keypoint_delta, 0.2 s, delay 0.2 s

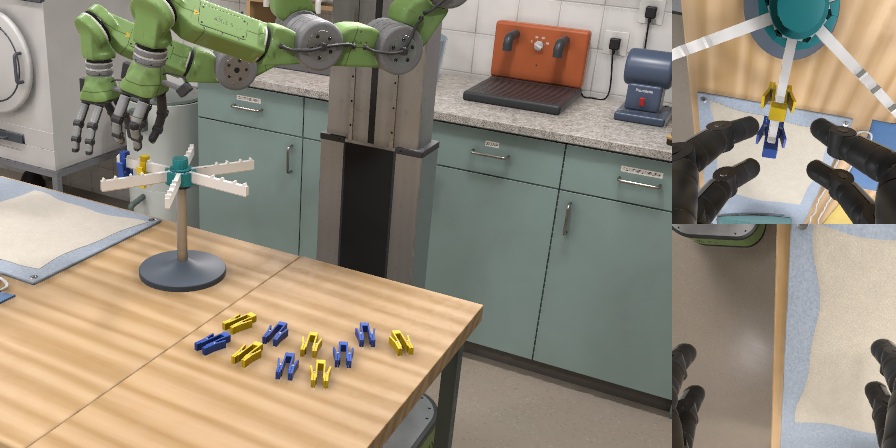R -497 577 1841, 0 100 0, -40 0 -91, 126, tips 18 -74 147, 18 74 147, -18 74 147, -18 -74 147. L -355 477 1550, -20 98 7, -32 1 -95, 38, tips 18 27 146, 18 -27 146, -18 -27 147, -18 27 146. Base. Camera 741, 2 38 92, 100 -5 0

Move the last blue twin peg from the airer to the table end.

R500500500m500500500 L448507535502502506521503498t500500500i500500500m500500500r500500500 B500500500
